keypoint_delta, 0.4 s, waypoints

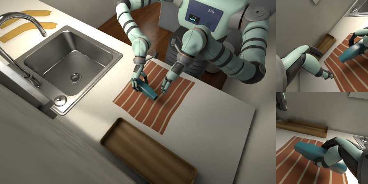R 29 629 394, 41 81 -41, -71 0 -71, 36, tips 14 15 104, 18 64 105, 3 65 105. L 131 517 336, 0 100 0, 61 0 79, 64, tips 13 -2 105, 18 -78 106, 3 -79 105. Base. Camera 1606, 0 87 50, 100 0 0

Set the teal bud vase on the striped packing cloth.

R528518488499499510530498522t504535487i499476493m500488497 L530552447491499493507499508t500495499i500504499m500505500 B500500500
